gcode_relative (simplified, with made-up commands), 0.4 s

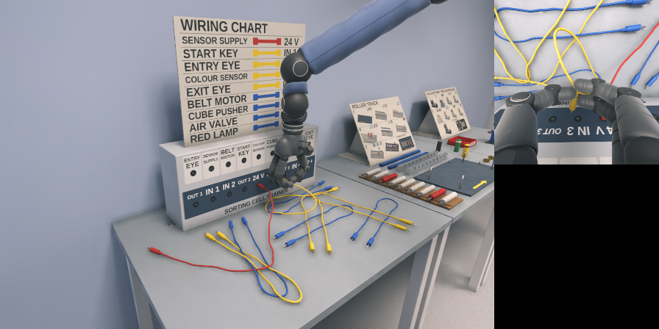R 721 -432 93, 4 -2 -100, 38 93 0, 0, tips 0 -12 157, 15 5 159, -15 11 160. Base. Camera 294 329 493, 58 -74 -36, -79 -61 -1

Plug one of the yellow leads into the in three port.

G91 G1 X11.3 Y-0.5 Z-13.5 A-0.1 B0.2 C6.3 S0.0
M100 (thumb) 0.0 -1.5 1.1
M100 (middle) 0.0 0.9 1.0
